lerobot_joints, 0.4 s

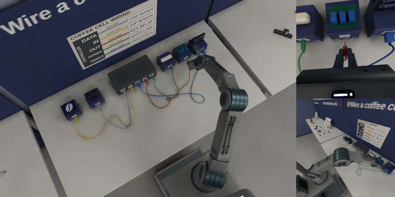R joints 43 44 19 87 7 24 -38, 674 -292 49, 52 0 -86, 1 -100 0, 10. Torso joints 432. Base. Camera 122 312 1441, 32 -17 -93, -49 -87 -1
{"j1.pos": 43.0, "j2.pos": 44.2, "j3.pos": 19.2, "j4.pos": 87.2, "j5.pos": 7.2, "j6.pos": 23.6, "j7.pos": -38.5, "grip.pos": 9, "t1.pos": 432.2, "forward.pos": 0.0, "left.pos": 0.0, "turn_left.pos": 0.0}

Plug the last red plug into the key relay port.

{"j1.pos": 41.2, "j2.pos": 45.7, "j3.pos": 18.1, "j4.pos": 83.9, "j5.pos": 6.8, "j6.pos": 24.9, "j7.pos": -37.3, "grip.pos": 0, "t1.pos": 432.2, "forward.pos": 0.0, "left.pos": 0.0, "turn_left.pos": 0.0}
